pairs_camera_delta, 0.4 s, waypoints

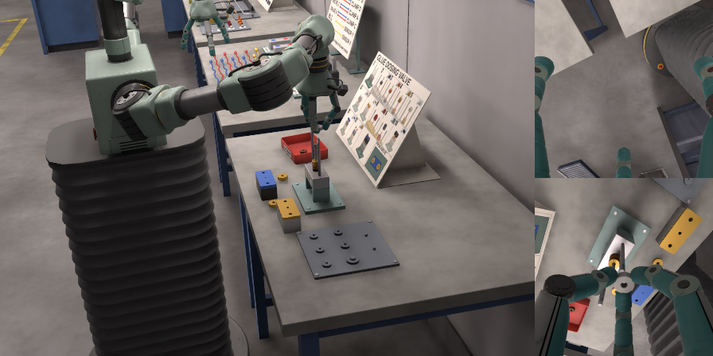R 131 -134 1634, 8 89 45, -98 14 -12, 17, tips 0 -16 146, 14 8 146, -15 8 146. L -192 -427 2057, 7 89 45, 25 42 -87, 142, tips 0 82 147, 71 -41 147, -71 -41 147. Base. Camera 864, -7 -89 -45

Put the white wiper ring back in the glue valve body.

R: position x=-6 y=+9 z=+49 rotation rx=+0.4 ry=+0.0 rz=+0.3 grip=-14 thumb thumb_x=+0 thumb_y=+6 thumb_z=-2 index index_x=-8 index_y=-5 index_z=-4 middle middle_x=+8 middle_y=-4 middle_z=-4 | L: rotation rx=+0.0 ry=+0.0 rz=-0.1 | base forward=+0 left=+1 turn_left=+0.0
